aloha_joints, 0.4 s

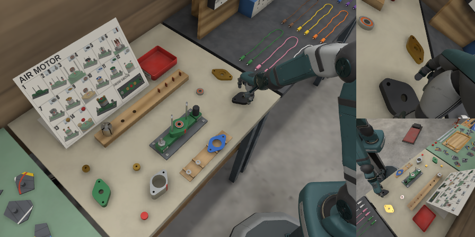R joints 74 32 115 -6 0, 224 -531 36, 0 -3 -100, 27 -96 3, 46, tips 16 5 125, 15 89 125, 6 44 74. Torso joints 630. Base. Camera 514 238 964, -2 -58 -82, -100 3 0
[1.299, 0.565, 2.006, -0.100, -0.007, 0.48, 0.016, 0.005, 0.125, 0.015, 0.089, 0.125, 0.006, 0.044, 0.074, 0.630, 0.000, 0.000, 0.000]

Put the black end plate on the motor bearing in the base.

[1.299, 0.614, 2.008, -0.152, -0.008, 0.49, 0.015, 0.005, 0.125, 0.015, 0.089, 0.125, 0.006, 0.044, 0.074, 0.630, 0.000, 0.000, 0.000]
